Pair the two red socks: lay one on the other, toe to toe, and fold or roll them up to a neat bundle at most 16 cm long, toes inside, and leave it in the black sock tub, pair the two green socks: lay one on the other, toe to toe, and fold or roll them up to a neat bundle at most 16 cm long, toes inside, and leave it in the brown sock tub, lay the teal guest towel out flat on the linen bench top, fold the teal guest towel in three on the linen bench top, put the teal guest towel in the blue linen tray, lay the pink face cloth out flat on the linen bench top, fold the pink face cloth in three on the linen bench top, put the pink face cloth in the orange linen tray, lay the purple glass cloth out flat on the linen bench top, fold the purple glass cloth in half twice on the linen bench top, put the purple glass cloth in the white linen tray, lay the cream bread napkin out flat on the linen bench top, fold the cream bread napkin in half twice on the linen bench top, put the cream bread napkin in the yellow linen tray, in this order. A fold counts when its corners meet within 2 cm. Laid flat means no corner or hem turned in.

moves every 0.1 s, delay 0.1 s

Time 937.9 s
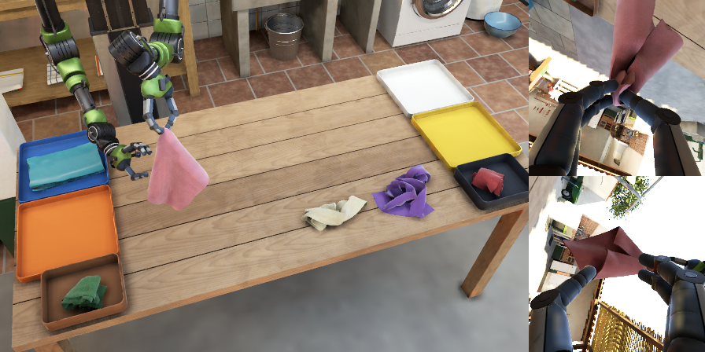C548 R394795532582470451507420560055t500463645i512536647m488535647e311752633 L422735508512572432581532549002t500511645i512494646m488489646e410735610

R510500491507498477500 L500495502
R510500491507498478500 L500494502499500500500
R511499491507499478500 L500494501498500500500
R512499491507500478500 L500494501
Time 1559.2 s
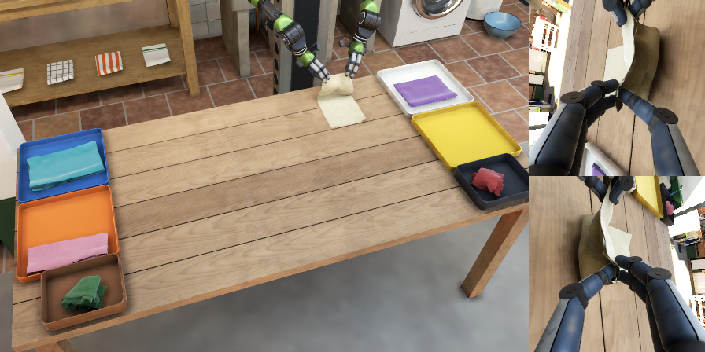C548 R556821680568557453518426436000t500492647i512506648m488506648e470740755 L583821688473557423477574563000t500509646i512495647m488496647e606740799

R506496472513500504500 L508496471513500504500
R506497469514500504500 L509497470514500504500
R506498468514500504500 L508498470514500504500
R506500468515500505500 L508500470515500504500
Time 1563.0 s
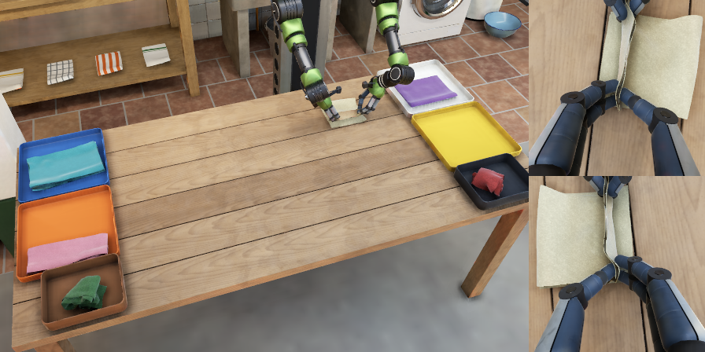C548 R564839641549586510528495404000t500492647i512506648m488506648e513743686 L594839650454586480467504594000t500509646i512495647m488496647e611742716

R500498500t500506497i500494497m500494497 L500497500499500499500m500503499
R500496500499500500500t500498499i500502499m500502499 L501496500498500499500t500503499i500495500m500495500
R500494499498500499500t500483500i500517500m500517500 L501494500497500499500t500516500i500481500m500481501
R499493499497500499500t500474499i500526499m500527499 L501493500497500499500t500525500i500475500m500472500
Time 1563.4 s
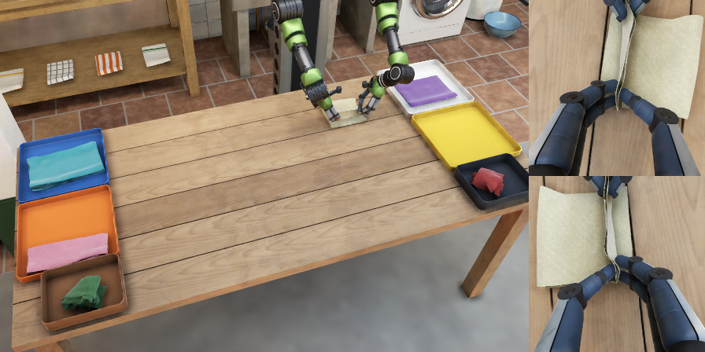C548 R564838641549586510528495404000t500491646i512507648m488507648e513743686 L594839650455587479467506594000t500511645i512493647m488494647e611743717

R499490499495500498500t500476499i500524499m500525499 L501490500495500499500t500522500i500476500m500475500
R499487500493500498500i500516499 L501487500493500498500
R498483502489500497500i500508499 L501483503489500497500
R496478505485500496500 L501478506485500495500
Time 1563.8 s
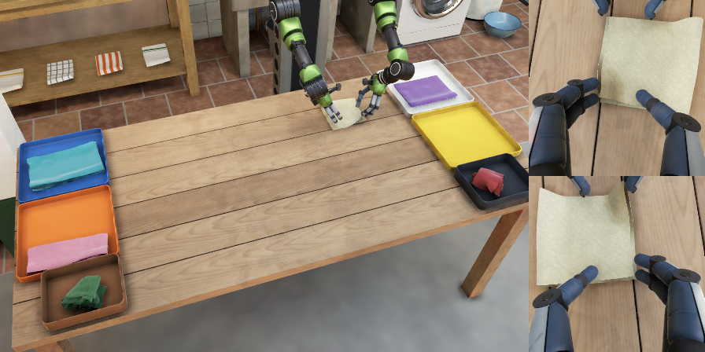C548 R564835640551586505528489405049t500466645i512532647m488532647e511745690 L594836650456586474467512594050t500534646i512468647m488468647e610745722

R492473510482500494500 L501472513482500494500
R489469515481500493500 L500468519481500494500
R487468519481500493500 L500467523480500494500
R486471520482500494500 L499471524482500495500
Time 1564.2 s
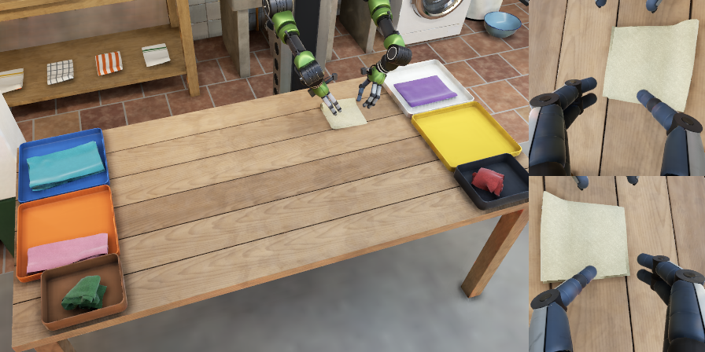C548 R562827642556582489527469409052t500465645i512534647m488534647e505750707 L595827653462582458468531590052t500535645i512466647m488466647e607750739

R490480515487500496500 L499480518487500496500
R494489508 L500489510
hold
hold
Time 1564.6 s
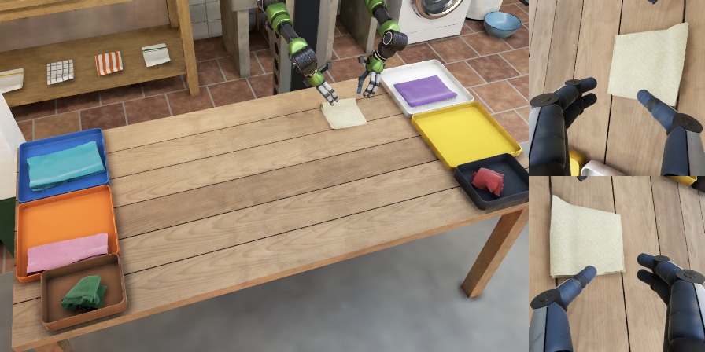C548 R559821647560577478525456414052t500465645i512534647m488534647e499751721 L595821658465577447470544585052t500535645i512466647m488466647e604751755

hold
hold
hold
hold
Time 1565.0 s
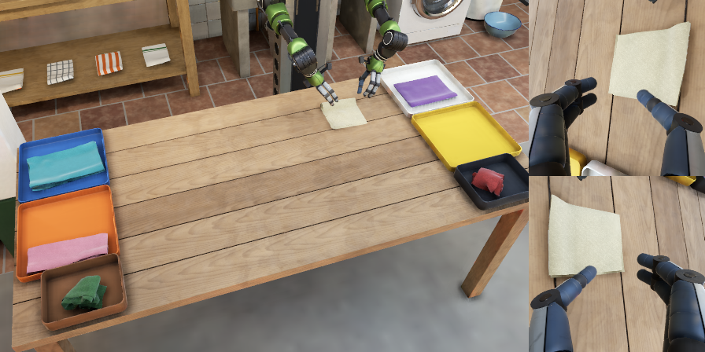C548 R559821646560577478525456414052t500465645i512534647m488534647e498751722 L595821658465577447470544584052t500535645i512466647m488466647e604751756

R500499502 L499499502
R500499502
hold
hold
